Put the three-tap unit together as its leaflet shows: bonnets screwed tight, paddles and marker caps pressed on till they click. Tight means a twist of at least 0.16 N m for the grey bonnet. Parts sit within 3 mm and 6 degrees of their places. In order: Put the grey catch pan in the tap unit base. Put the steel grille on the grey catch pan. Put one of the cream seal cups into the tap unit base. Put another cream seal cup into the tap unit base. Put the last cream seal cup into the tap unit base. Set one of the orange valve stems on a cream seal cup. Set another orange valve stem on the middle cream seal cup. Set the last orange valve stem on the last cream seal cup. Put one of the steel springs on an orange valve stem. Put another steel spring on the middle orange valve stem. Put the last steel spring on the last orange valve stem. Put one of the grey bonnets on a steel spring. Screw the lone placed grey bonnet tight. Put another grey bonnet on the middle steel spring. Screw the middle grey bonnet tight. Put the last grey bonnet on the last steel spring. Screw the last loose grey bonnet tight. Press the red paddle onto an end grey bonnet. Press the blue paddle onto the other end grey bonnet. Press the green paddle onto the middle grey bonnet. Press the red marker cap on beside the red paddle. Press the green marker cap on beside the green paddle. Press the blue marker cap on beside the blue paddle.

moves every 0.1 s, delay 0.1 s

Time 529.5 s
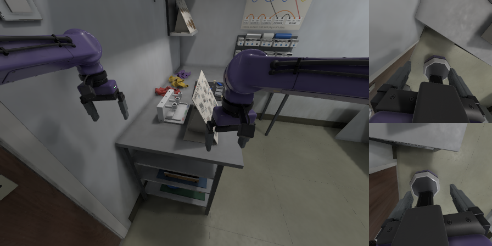C539 R532578316501600500599499510094e594518260 L435572345500600499600500509094e423517262 E494539

hold
R500499500 L500499500
R500495500e500495500 L500495500e500495500
R500490500e500490500 L500490500e500490500
R500484500e500483500 L500484500e500483500
R500479499e500479500 L500479499e500479500
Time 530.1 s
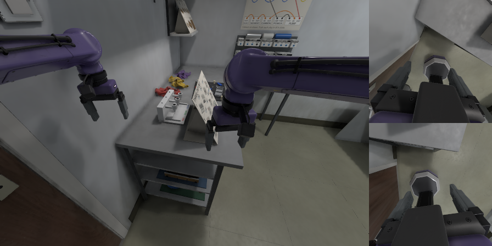C539 R532578316501600500599499510094e594517260 L435572345500600499600500509094e423517262 E494539

R500474499e500476499 L500474500e500476500
R500469500e499474498 L500469500e501475500
R500470500e499474499 L500470500e501475500
R500473500e499475499 L500473500e501475500
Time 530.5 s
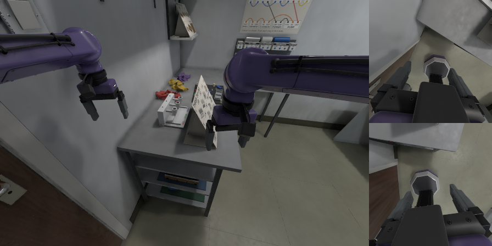C539 R532577316501600500599499510094e594518260 L435571345500600500600500509094e423517262 E494539

R500475500e500475500 L500475500e500476500
R500477500e500476500 L500477500e500475500
R500476500e500476500 L500476500e500475500
R500475500e500475500 L500475500e500475500
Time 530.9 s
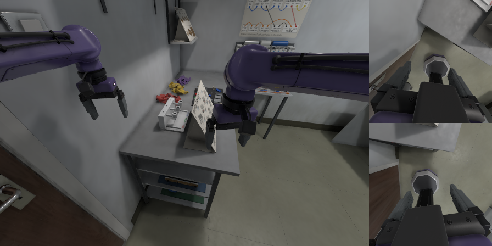C539 R532577316501600500599499510094e594517260 L435571345500600499600500509094e424516262 E494539

R500475500e500475500 L500475500e499475500
R500475500e500475500 L500475500e499475500
R500476500e500475500 L500476500e500475500
R500475500e500475500 L500475500e500475500
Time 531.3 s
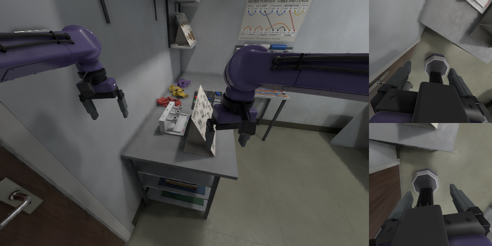C539 R532577316501600500599499510094e594518260 L435571345500600499600500509094e423517262 E494539

R500474500e500475500 L500474500e500475500
R500475499e500475500 L500475499e500475500
R500476499e500476500 L500476499e500475500
R500476500e500476500 L500476500e500475500
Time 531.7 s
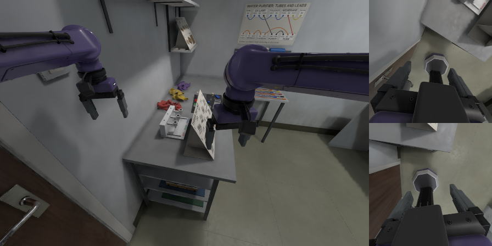C539 R532577316501600500599499510094e594517260 L435571345500600499600500509094e424516262 E494539

R500476500e500476501 L500476500e500475500
R500475500e500475500 L500475500e500475500
R500475500e500475500 L500475500e500475500
R500475500e500475500 L500475500e500475500
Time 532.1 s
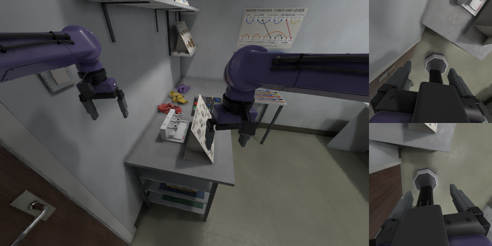C539 R532577316501600500599499510094e594518260 L435571345500600499600500509094e424517262 E494539

R500475500e500475500 L500475500e500475500
R500476500e500475500 L500476500e500475500
R500478500e501476501 L500478500e499475500
R500483500e501478502 L500483500e499477500
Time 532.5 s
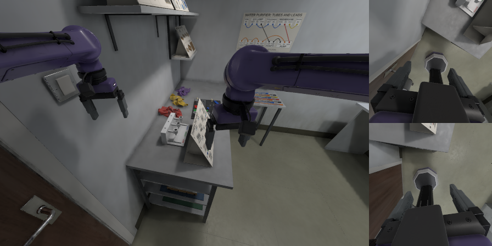C539 R532577316501600500599499510094e594518260 L435571345500600499600500509094e424517262 E494539

R500488500e501485502 L500489500e499484500
hold
L500498500
hold
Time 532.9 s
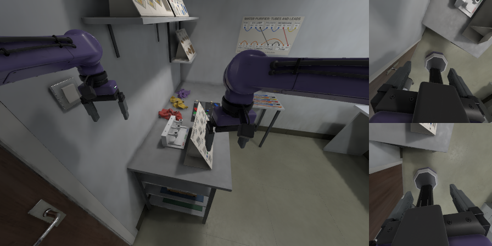C539 R532579316501600500599499510094e594518260 L435573345500600499600500509094e423518262 E494539

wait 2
E498500
E483503
E456509
E421516
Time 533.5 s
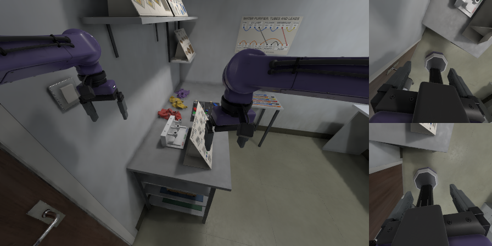C539 R529578317501600500599499514094e593518264 L431572343500600499599500513094e422517260 E492539

E391522
E370526
E363528
E371526
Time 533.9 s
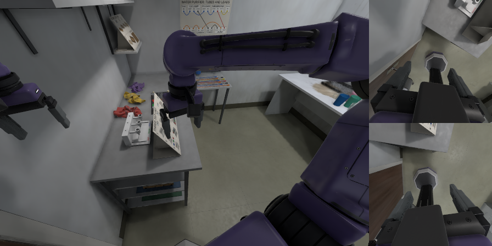C544 R493576322501600500587499550094e573516296 L392570309501600500587500549094e416516229 E470544

E393522
E426515
hold
hold
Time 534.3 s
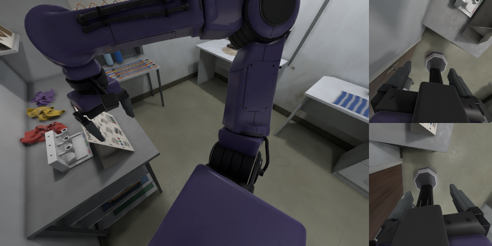C550 R449574309500600500553499585094e531514324 L366568250501600500554500584094e425513190 E441549

hold
hold
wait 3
B500500499
B501500495
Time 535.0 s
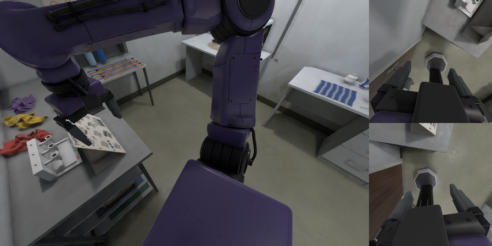C550 R444574306500600500548499588094e525514326 L365568242501600500548500587094e427513186 E438550

B501500488
R500500500 B502500481
B503500475
R501500501 B504500469
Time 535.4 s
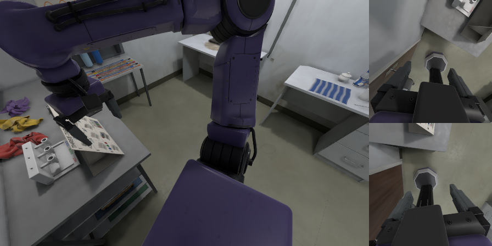C550 R444574306500600501548499588094e526514326 L365568242501600500548500587094e427513187 E438550

B504500463
L500500501 B505500458
B506500453
B507500448
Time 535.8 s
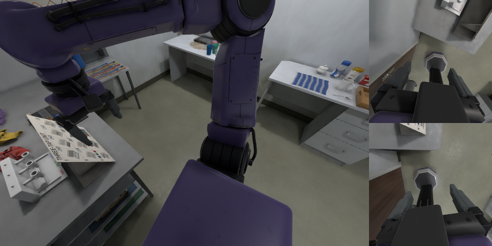C550 R444574306500600501548499588094e526514326 L365568242501600500548500587094e427513186 E438550

B507500442
R501500501 B507500437
L501499501 B508499433
B509499430
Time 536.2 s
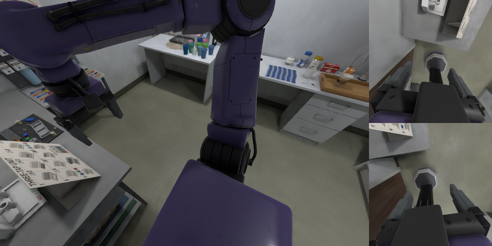C550 R444574306500600500548499588094e528514326 L365568242501600500548500587094e426513188 E438550

B509499427
L500500501 B509499424
B509499421
B510499419
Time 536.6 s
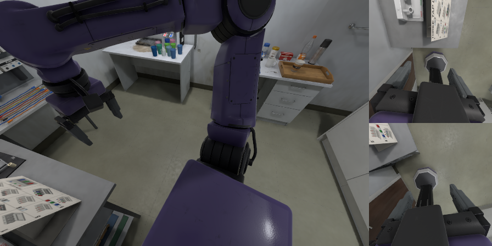C550 R445574306500600500548499588094e526514326 L365568242501600500548500587094e428513186 E438550

B510499417
B510499415
B510499414
L501500500 B511499414
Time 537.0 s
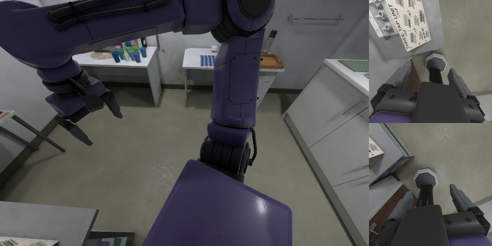C550 R445574306500600500548499588094e529514326 L365568242501600500548500587094e426513189 E438550

R501500500 B511499415
B510499415
B510499415
B510499417
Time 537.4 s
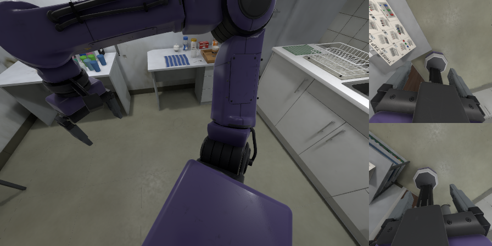C550 R445574306500600500548499588094e526514326 L365568242501600500548500587094e428513186 E438550

B510499419
B509499421
B509499424
B509499427
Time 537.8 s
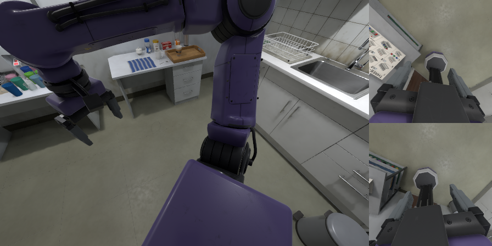C550 R445574306500600500548499588094e528514326 L365568242501600500548500587094e426513189 E438550

B508499430
B507499434
B507499439
B507499444
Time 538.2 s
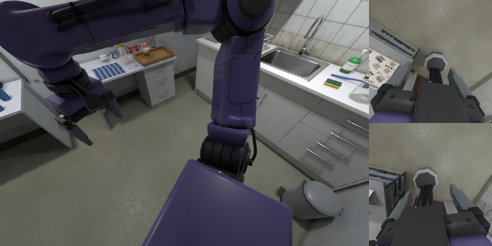C550 R445574306500600500548500588094e526514326 L365568242501600500548500587094e428513186 E438550

B506499448
R499500499 L500500499 B506499453
L500500498 B505499459
B504499465
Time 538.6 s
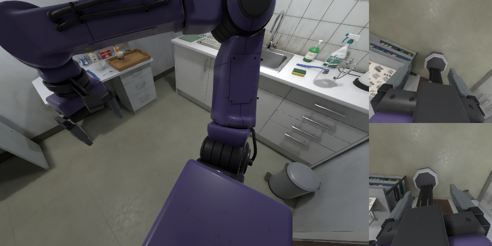C550 R444574306500600500548499588094e526514326 L365568242501600500548500587094e427513186 E438550

B503499470
B503499476
L500499499 B502499482
R499500499 B501499489
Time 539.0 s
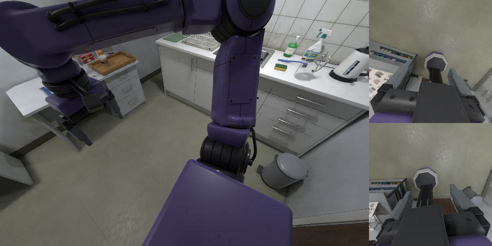C550 R444574306500600500548500588094e526514326 L365568242501600500548500587094e427513186 E438550

L500500498 B501499495
L500500498 B502499500
B506499505
B511499511
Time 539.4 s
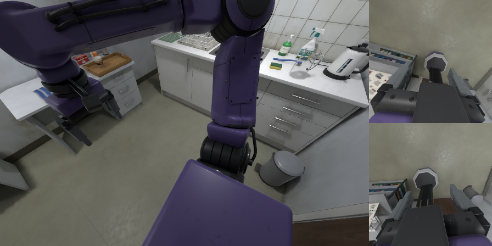C550 R444574305500600500548499588094e525514326 L365568242501600500548500587094e427513186 E438550

B517500519
B523500526
B528500530
R497500500 L498501499 B532501535
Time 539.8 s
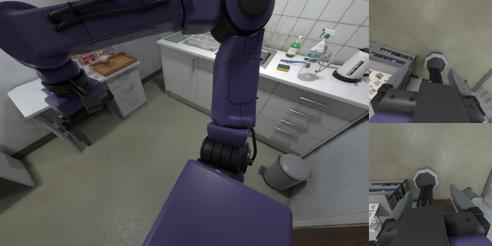C550 R444574305500600501548500588094e522514327 L365568242500600500548500587094e426513186 E438550

B537501542
B542502546
B547503549
L497501500 B551503552
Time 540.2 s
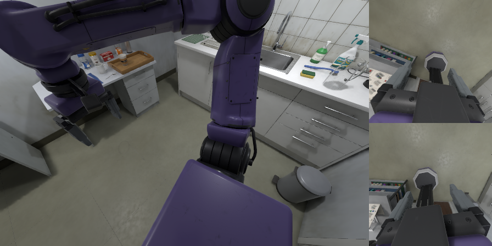C550 R444574306500600500548500588094e524514326 L365568241500600500548500587094e427513186 E438550

R497501499 B555504554
B558504557
B562504558
B565505560
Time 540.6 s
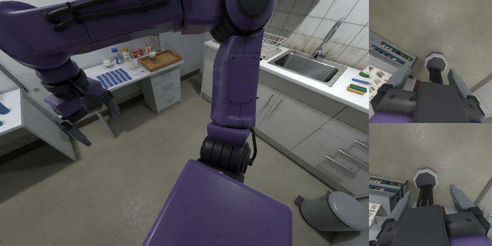C550 R444574305500600500548500588094e525514325 L365568241501600500548500587094e427513185 E438550

B567505563
B569505562
L499501498 B571505563
B573506565
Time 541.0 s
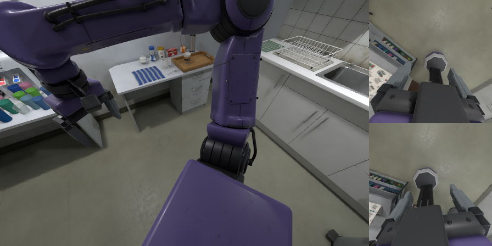C550 R444574305500600500548500588094e525514325 L365568241501600500548500587094e427513185 E438550

B574506565
B575506564
B575505564
B575505564
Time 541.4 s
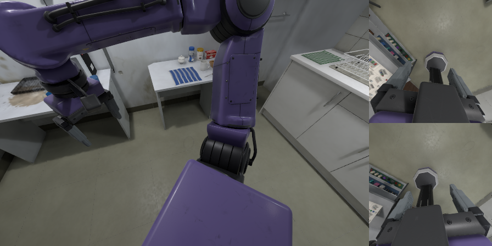C550 R444574305500600500548500588094e525514325 L365568241501600500548500587094e427513185 E438550

B575506565
B574506566
B573505563
B571505560
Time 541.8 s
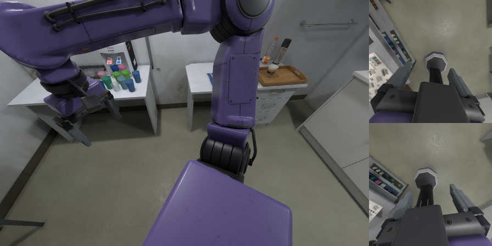C550 R444574305500600500548500588094e525514325 L365568241501600500548500587094e427513185 E438550

B569505560
B566505558
L501499499 B564504554
B561504551
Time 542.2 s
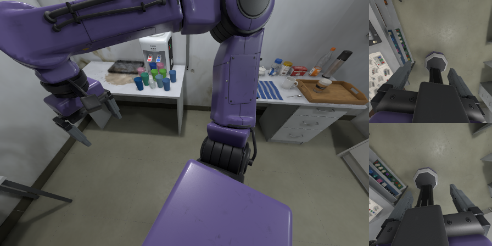C550 R444574305500600500548500588094e520514327 L365568241501600500548500587094e425513185 E438550

R501499499 B558503549
B554503545
B550503541
B546502537
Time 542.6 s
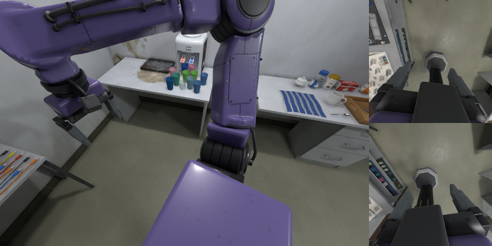C550 R444574305501600500548499588094e526514325 L365568241501600500548500587094e428513185 E438550

B541502532
B537501529
L502499500 B532501524
B527501520
